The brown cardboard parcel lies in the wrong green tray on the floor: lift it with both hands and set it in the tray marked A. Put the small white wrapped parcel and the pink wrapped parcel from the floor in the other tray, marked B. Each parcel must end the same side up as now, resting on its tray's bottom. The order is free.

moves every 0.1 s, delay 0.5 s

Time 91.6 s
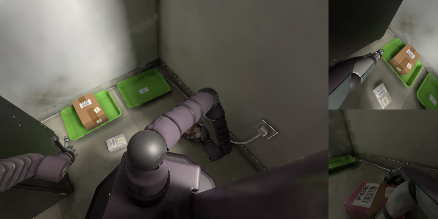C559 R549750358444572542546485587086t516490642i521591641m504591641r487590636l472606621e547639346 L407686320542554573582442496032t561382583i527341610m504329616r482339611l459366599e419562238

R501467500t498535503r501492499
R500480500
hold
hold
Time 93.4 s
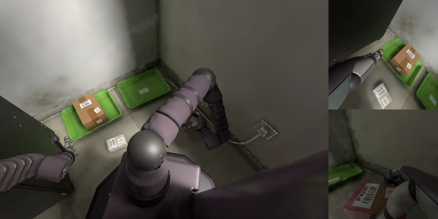C559 R541731370444572542546485587086t515489641i520591641m503590641r487590636l472607620e539619357 L407687320542554573582442496032t561382583i527341610m504329616r482339611l459366599e419563239

R460496557
R459497556t497534503i500475497
R458497556
R457498555
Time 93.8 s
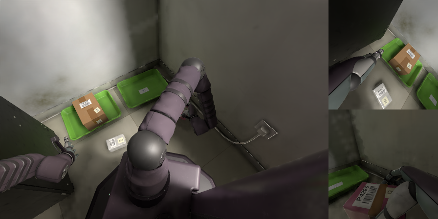C559 R527730390444572542546485587086t515489641i520591641m503590641r487590636l472607620e528612363 L407687320542554573582442496032t561382583i527341610m504329616r482339611l459366599e419563239

R457498555501501500500e475500507
R457499554e477503506
R457499554e478505505
R457500554e476508505
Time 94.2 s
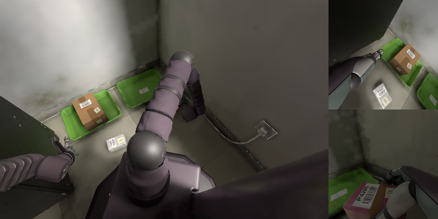C559 R514729409444572542546485587086t515489641i520590641m504590641r487590636l472607620e518608367 L407687320542554573582442496032t561382583i527341610m504329616r482339611l459366599e419563239

R456500554e476512505
R456501553e477515504
R456502553
R462509547
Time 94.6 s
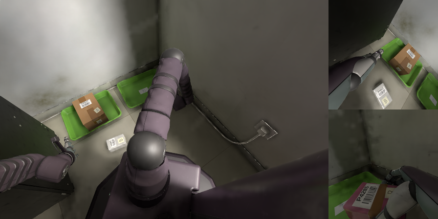C559 R499730428444571542547485587086t515489641i521590641m504590641r487590636l472607620e509608370 L407687320542554573582442496032t561382583i527341610m504329616r482339611l459366599e419563239

R471523535t498533503m501487498r500492500
R482535521
R492539509
R498535503
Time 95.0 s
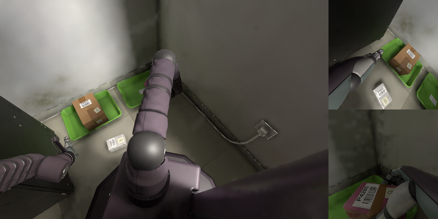C559 R484730447444571542547485587086t514489641i521590641m504590641r487590636l472607620e501612372 L407687319542554573582442496032t561382583i527341610m504329616r482339611l459366599e420563239

R501528499
R502520499
R501511499
R501504500t499516503i500488499m500493499r500496500l500499501
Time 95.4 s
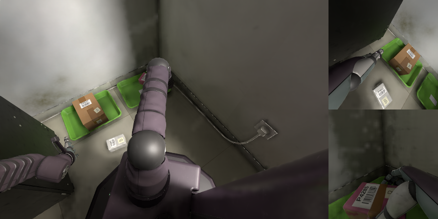C559 R473737461444571542547485587086t515489641i521590641m504590641r487589636l472607620e496624372 L407687319542554573582442496032t561382583i527341610m504329616r482339611l459366599e420563239

Rt499500500i500500501m500499500r500499500l500501500
Rt500498500i500502500m500502500r500502500l500502499
R500499500t500498500i500504500m500504500r500504500l500503498
Rt501492497i500513499m500516499r500512499l500503498
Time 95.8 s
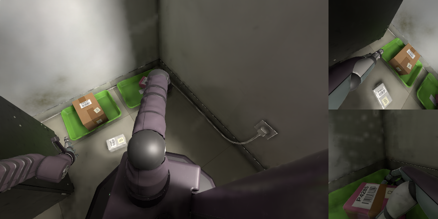C559 R472748461444571542547485587086t514489641i521590641m504590641r487589636l472607620e495636370 L407687319542554573582442496032t561382583i527341610m504329616r482339611l459366599e420563239

Rt501491497i500517499m500519499r500518499l501502499
R500499499t500491497i500511499m500511499r500513499l501504498
Rt500496499i500503500m500502500l500504498
Rt500502501i500499500l500501500
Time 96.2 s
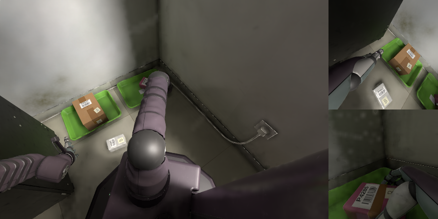C559 R472750461444571543547485587091t514485640i521592642m504591641r487591637l471608620e495638369 L407687319542554573582442496032t561382583i527341610m504329616r482339611l459366599e420563239

Rm500499500
Rl500498501
hold
hold
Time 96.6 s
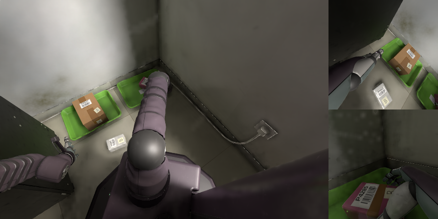C559 R472750462444571543547485587114t515475637i521609641m504609641r487608636l472611618e495638369 L407687320542554573582442496032t561382583i527341610m504329616r482339611l459366599e420563239

R503486498
R505472496
R508454493e506449509
R510446487499498500500
R510448476499492501500
R508456464498486503500
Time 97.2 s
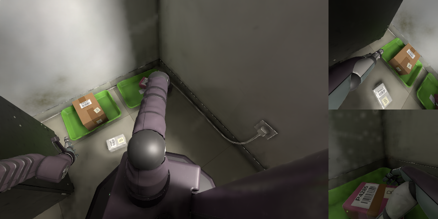C559 R472750461444571543547485587114t516477638i521608641m504608641r487609636l472610619e495638369 L407687319542554573582442496032t561382583i527341610m504329616r482339611l459366599e420563239

R505471455498480505500
R502481450497477506500
R500488445497476506500
R496491441497476506500
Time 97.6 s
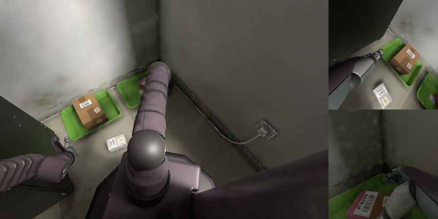C559 R475738459445571543547484587114t516477638i521608641m504608641r487609636l472610619e496623372 L407687319542554573581442496032t561382583i527341610m504329616r482339611l459366599e419563239

R491494437497477506500
R485498435498479505500
R478501434498482505500
R474503435498485504500
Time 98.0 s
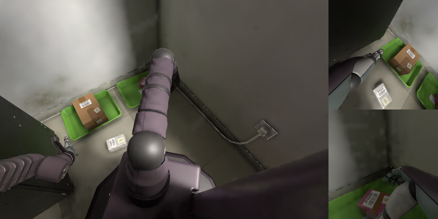C559 R476725446435570530530487594114t516477638i521608641m504608641r487609636l472610619e501609371 L407687320542554573581442496032t561382583i527341610m504329616r482339611l459366599e419563239

R470505436498487504500
R469506437499489503500t500499500i500501500m500501500l500501500
R468507438499490503500
R468507438499491502500
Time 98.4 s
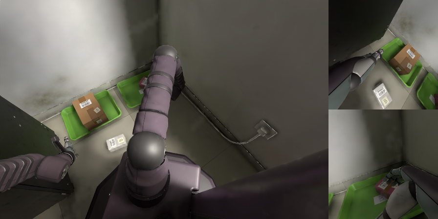C559 R473723424426566510505491599114t516477638i521608641m504608641r487609636l472610619e504605371 L407687320542554573582442496032t561382583i527341610m504329616r482339611l459366599e419563239

R468507438499491502500e494512502
R468507438499490503500r500501500e494515502
R468506438499490503500
R468507438499490503500
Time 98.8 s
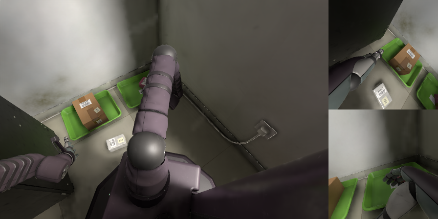C559 R464724402423563497490492599114t515477638i521608641m504608641r487609636l472610618e502606371 L407687320542554573582442496032t561382583i527341610m504329616r482339611l459366599e419563239

R468506439499491502500
R468507439498491502500t500499500i500501500m500501500l500502499
R469506443499491502500
R472505447499492502500
